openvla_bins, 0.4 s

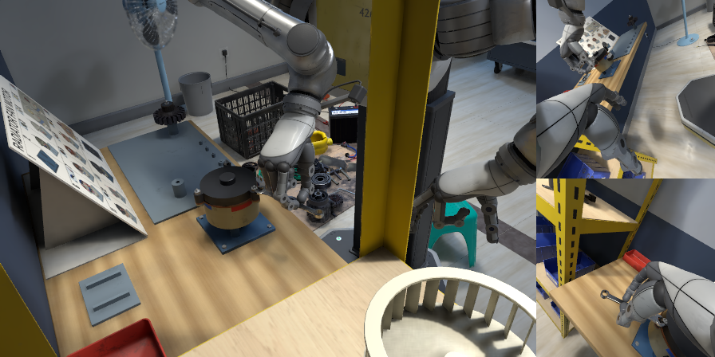R 49 42 724, 17 89 41, -66 42 -63, 0, tips 18 42 122, 19 61 124, 7 47 72, -11 44 65. L 308 82 722, 8 82 57, 95 11 -30, 104, tips 9 10 133, 26 -112 134, 7 -112 135, -11 -43 71. Base. Camera 553, -8 -82 -56

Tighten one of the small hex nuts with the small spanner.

127 128 128 128 128 128 0 128 128 128 128 128 128 128 128 128 128 128 128 128 128 128 128 128 128 254 128 128 128 128 128 128 128 128 128 128 128 128 128 128 128
